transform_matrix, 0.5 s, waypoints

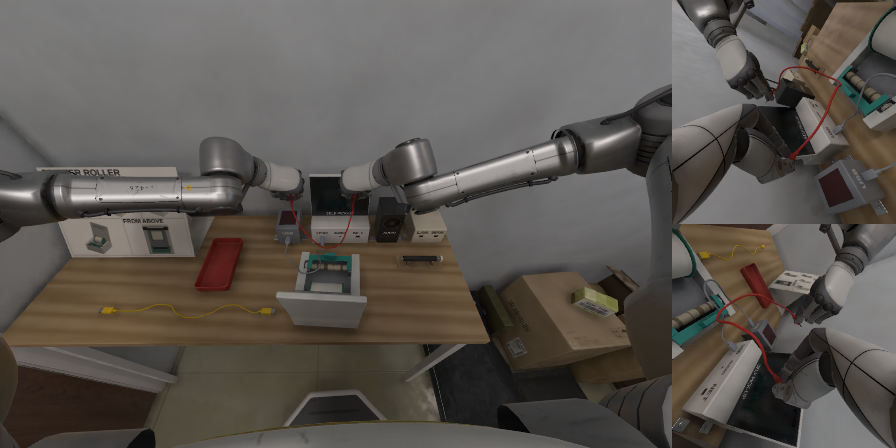R 632 -83 1082, 53 -8 -85, 14 99 0, 0, tips 17 39 134, 17 61 136, 7 48 68, -11 46 60. L 636 98 1082, 50 5 -87, -10 100 0, 0, tips 17 -40 134, 18 -60 136, 7 -49 68, -11 -47 60. Base. Head -3 48. Camera 135 -4 1521, 66 -3 -75, -5 -100 0
right matrix: -0.838 0.143 0.527 0.632 0.120 0.990 -0.077 -0.083 -0.532 -0.001 -0.847 1.082; gripper: 0.000; thumb: 0.017 0.039 0.134; index: 0.017 0.061 0.136; middle: 0.007 0.048 0.068; ring: -0.011 0.046 0.060
left matrix: -0.861 -0.097 0.499 0.636 -0.084 0.995 0.048 0.098 -0.502 0.000 -0.865 1.082; gripper: 0.000; thumb: 0.017 -0.040 0.134; index: 0.018 -0.060 0.136; middle: 0.007 -0.049 0.068; ring: -0.011 -0.047 0.060
base: 0.000 0.000 0.000
head: -0.052 0.838

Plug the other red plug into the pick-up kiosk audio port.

right matrix: -0.838 0.143 0.526 0.625 0.120 0.990 -0.077 -0.099 -0.532 -0.001 -0.847 1.076; thumb: 0.023 0.054 0.129; index: 0.020 0.045 0.130
left matrix: -0.859 -0.104 0.501 0.633 -0.092 0.995 0.049 0.082 -0.503 -0.004 -0.864 1.076; thumb: 0.017 -0.048 0.131; index: 0.019 -0.052 0.132; middle: 0.007 -0.048 0.068; ring: -0.011 -0.046 0.060
